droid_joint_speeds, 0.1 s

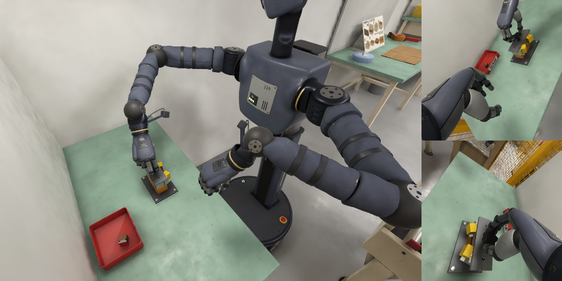R joints 97 39 -109 91 115 -42 -32, 563 -92 121, 0 0 -100, 31 95 0, 23, tips 14 26 124, 23 62 125, 6 66 125, -10 43 56, -22 41 51. L joints 81 61 -74 128 71 -69 35, 466 166 202, 0 0 -100, -84 54 0, 22, tips 15 -21 124, 16 -73 125, 7 -43 74, -10 -40 66, -22 -39 59. Torso joints 725. Base. Camera 688 466 737, -43 -60 -68, -81 59 -1

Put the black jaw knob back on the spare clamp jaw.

[0.49, -0.07, -0.65, 0.39, -0.77, 0.59, 1.71, 0.91, 0.000, 0.000, 0.000, 0.000, 0.000, 0.000, 0.000, 0.000, 0.000, 0.000, 0.000, 0.000, 0.000, 0.000, 0.000, 0.01, 0.00, 0.01, 0.00, 0.02, -0.01, 0.00, 0.77, 0.000, 0.000, 0.000, 0.000, 0.000, 0.000, 0.000, 0.000, 0.000, 0.000, 0.000, 0.000, 0.000, 0.000, 0.000, -0.006, 0.000, 0.000, 0.00]
